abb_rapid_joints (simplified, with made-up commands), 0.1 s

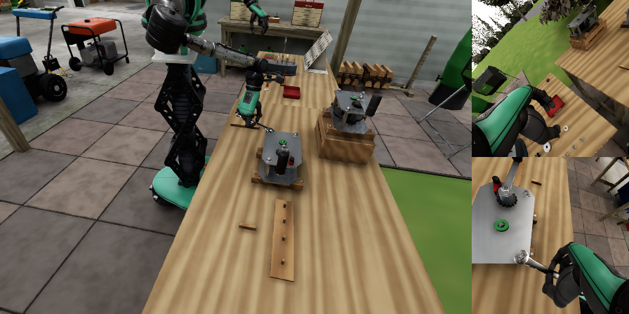R joints 8 84 -34 116 63 -83 166, 330 -419 968, 32 22 -92, -59 -71 -38, 2, tips 18 35 106, 18 57 107, 6 45 63, -10 43 56, -22 42 51. L joints -4 147 -11 135 -41 7 171, 380 251 1173, 0 0 -100, -91 42 0, 36, tips 15 -22 124, 24 -72 125, 7 -73 125, -10 -40 66, -21 -39 60. Torso joints 425. Base. Camera 207 -1237 1447, 5 78 -62, 100 -2 5
T_ROB_R: MoveAbsJ [8.0,83.8,-33.6,115.6,62.7,-82.6,166.4], v10, fine, tool0;
T_ROB_R: g_MoveTo 1.5;
T_ROB_R: Set_thumb [18.2,34.7,106.2];
T_ROB_R: Set_index [18.5,57.1,107.5];
T_ROB_R: Set_middle [6.2,45.4,62.8];
T_ROB_R: Set_ring [-9.9,42.7,55.9];
T_ROB_R: Set_little [-22.0,41.8,51.0];
T_ROB_L: MoveAbsJ [-4.3,146.7,-10.7,134.9,-40.6,7.1,170.9], v10, fine, tool0;
T_ROB_L: g_MoveTo 35.7;
T_ROB_L: Set_thumb [14.6,-21.6,124.3];
T_ROB_L: Set_index [23.6,-71.8,125.4];
T_ROB_L: Set_middle [6.6,-72.7,125.2];
T_ROB_L: Set_ring [-9.9,-40.3,66.1];
T_ROB_L: Set_little [-21.5,-38.9,59.9];
Set_torso [424.7];
Set_base [0.0,0.0,0.0];

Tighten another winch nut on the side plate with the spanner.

T_ROB_R: MoveAbsJ [8.8,80.0,-32.4,114.4,61.9,-86.6,170.2], v200, fine, tool0;
T_ROB_R: g_MoveTo 0.0;
T_ROB_R: Set_thumb [19.2,39.9,103.8];
T_ROB_R: Set_index [19.4,52.6,105.8];
T_ROB_R: Set_middle [6.3,45.4,62.7];
T_ROB_R: Set_ring [-10.1,43.0,56.4];
T_ROB_R: Set_little [-21.7,41.8,51.1];
T_ROB_L: MoveAbsJ [-4.5,146.6,-10.8,134.8,-40.6,7.1,170.9], v10, fine, tool0;
T_ROB_L: g_MoveTo 35.4;
T_ROB_L: Set_thumb [14.7,-21.7,123.9];
T_ROB_L: Set_index [24.1,-71.0,125.2];
T_ROB_L: Set_middle [6.3,-73.4,124.8];
T_ROB_L: Set_ring [-9.9,-40.4,65.8];
T_ROB_L: Set_little [-21.3,-38.9,59.9];
